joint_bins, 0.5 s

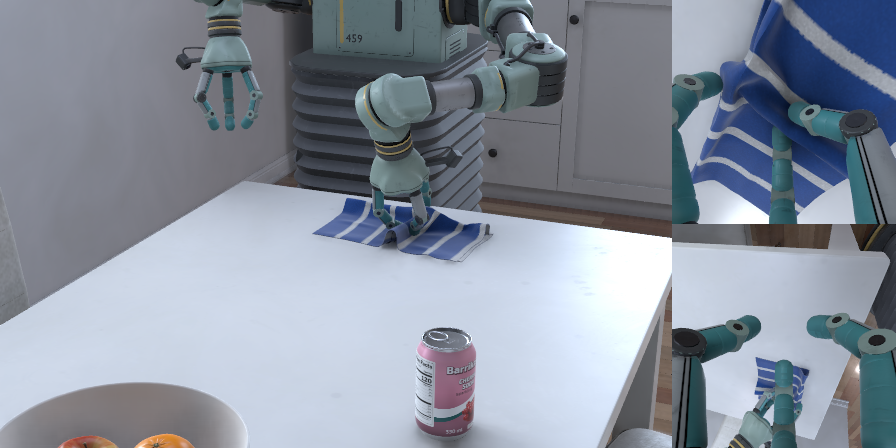R joints 107 43 -103 127 -118 84 91, 446 -138 143, 25 16 -95, -85 51 -14, 45, tips 0 -31 147, 26 15 146, -26 15 147. L joints 77 33 -83 79 -135 130 54, 495 222 16, -34 5 -94, 56 82 -16, 43, tips 0 13 145, 54 -31 146, -11 -8 146. Torso joints 250. Camera 2134 827 657, -86 -39 -34, -41 91 -1

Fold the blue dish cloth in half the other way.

128 128 128 128 128 128 128 80 128 128 128 128 128 128 128 128 128 128 126 127 124 128 127 126 53 128 123 129 122 131 128 132 130 128 128
